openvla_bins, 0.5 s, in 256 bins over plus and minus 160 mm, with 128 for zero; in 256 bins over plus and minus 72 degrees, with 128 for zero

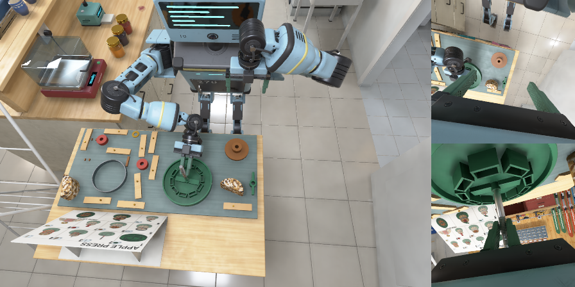R -127 118 992, -17 99 3, 98 17 -13, 15. L 106 -189 827, 4 45 89, 100 5 -7, 110. Base. Camera 1051, -4 -45 -89

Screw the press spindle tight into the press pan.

128 128 128 129 128 128 65 128 128 128 128 128 128 255 128 128 128
